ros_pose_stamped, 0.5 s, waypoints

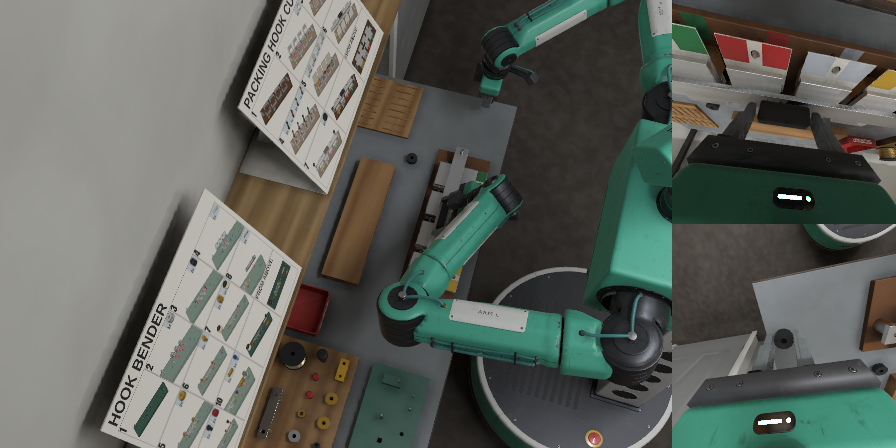R 440 -416 54, 0 0 -100, -1 100 0, 27. L 463 -59 57, 55 1 -84, -1 100 0, 80. Base. Camera 387 742 1755, 17 -38 -91, -95 -31 -4
right_pose: {position: {x: 0.4402, y: -0.4162, z: 0.0536}, orientation: {x: 0.006, y: -1.000, z: 0.000, w: 0.001}}
right_gripper: {position: 0.0268}
left_pose: {position: {x: 0.4633, y: -0.0594, z: 0.0574}, orientation: {x: -0.005, y: 0.958, z: 0.002, w: 0.286}}
left_gripper: {position: 0.0800}
base: {forward: 0.0000, left: 0.0000, turn_left: 0.000}

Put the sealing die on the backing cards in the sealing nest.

right_pose: {position: {x: 0.4402, y: -0.4159, z: 0.0535}, orientation: {x: 0.006, y: -1.000, z: 0.000, w: 0.001}}
right_gripper: {position: 0.0104}
left_pose: {position: {x: 0.4626, y: -0.0589, z: 0.0573}, orientation: {x: -0.004, y: 0.958, z: 0.004, w: 0.286}}
left_gripper: {position: 0.0779}
base: {forward: -0.0001, left: 0.0002, turn_left: 0.001}
